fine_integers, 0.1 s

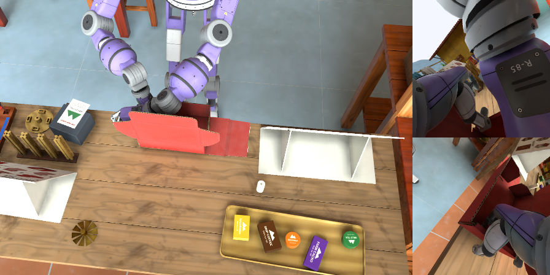R 525 -120 807, 26 -42 -87, 16 91 -39, 24, tips 15 19 124, 15 72 125, 6 43 74, -10 40 68. L 601 -169 869, 18 -35 -92, -7 93 -37, 32, tips 16 -13 108, 16 -76 107, 6 -44 74, -10 -40 66. Base. Camera 1316 214 2142, -48 -6 -88, -10 100 -2
52468,-12037,80690,1498,27846,-6016,2413,1486,1856,12417,1528,7219,12502,631,4319,7363,-981,4025,6807,60101,-16913,86946,-1542,29181,-5445,3164,1618,-1329,10751,1637,-7613,10741,628,-4374,7450,-976,-4018,6581,0,0,0

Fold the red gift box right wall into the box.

52762,-12060,80265,1495,27895,-6039,2545,1486,2056,12417,1428,7419,12502,629,4350,7300,-982,4025,6688,59785,-16483,84971,-1444,29154,-6120,3483,1737,-897,10660,1641,-7613,10728,630,-4391,7397,-980,-4017,6583,7,2,1
